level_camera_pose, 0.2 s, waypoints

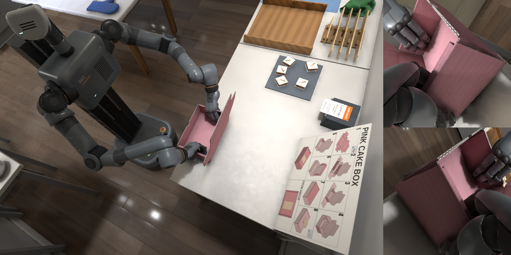R -125 944 308, 35 91 -22, 38 7 92, 4, tips 14 41 122, 25 61 123, 6 61 123, -14 60 120. L -20 937 531, 42 90 -12, 37 -5 93, 4, tips 17 -45 122, 25 -65 124, 6 -66 123, -14 -66 120. Base. Camera 1768, -15 89 44, 99 17 0
R469736327535591478538507592004t500500500i500500500m500500500r500500500 L495734383542590488537495593004t500500500i500500500m500500500r500500500 B500500500

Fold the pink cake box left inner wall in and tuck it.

R469736328535591479538507592000t506531483i498481492m500494498r500497499 L495735382551584483538496593000t506472485i499514495m500508496r500505498
